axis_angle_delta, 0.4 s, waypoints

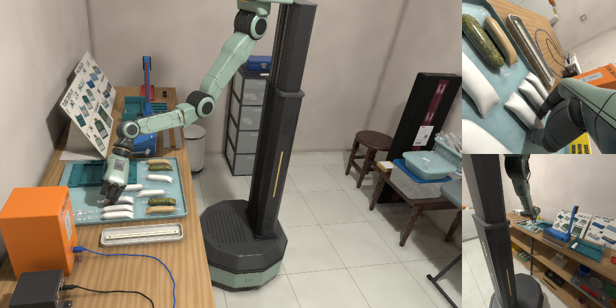R 650 442 24, 38 2 -93, -5 100 0, 7, tips 19 37 149, 21 75 150, 8 53 81, -13 49 72. Base. Camera 475 1508 836, -21 -84 -50, -98 18 9

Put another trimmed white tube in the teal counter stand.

position: 0.0 -0.1 0.6; rotation: -0.98 0.20 0.06 0.1; gripper: 0.0; thumb: 0.1 1.1 -0.3; index: 0.1 -1.3 -0.4; middle: 0.0 0.1 -0.4; ring: 0.0 0.2 -0.5
base: 0.0 0.0 0.0
